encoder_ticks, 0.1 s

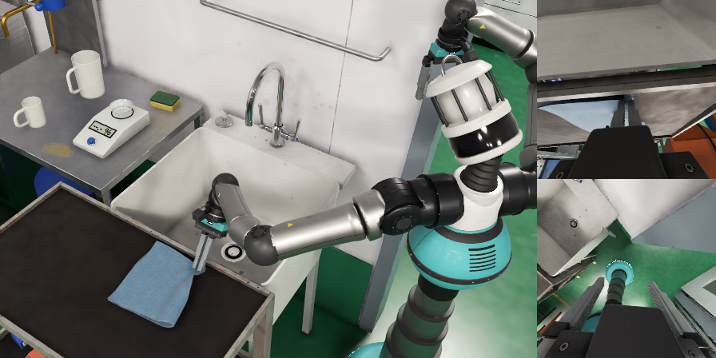R joints 123 26 -77 90 -58 115 -106, 334 -61 1287, 0 0 -100, 0 -100 0, 80. L joints 1 72 -10 84 47 -103 -48, 218 584 894, -41 40 -82, -71 -71 0, 5. Torso joints 292. Camera -708 677 2072, 70 -21 -68, -24 -97 4
3443,2345,1174,3068,1389,3358,848,80,2060,2863,1930,3004,2581,870,1500,5,292

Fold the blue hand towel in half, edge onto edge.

3443,2343,1174,3066,1389,3359,847,80,2071,2857,1923,2994,2576,872,1493,6,292
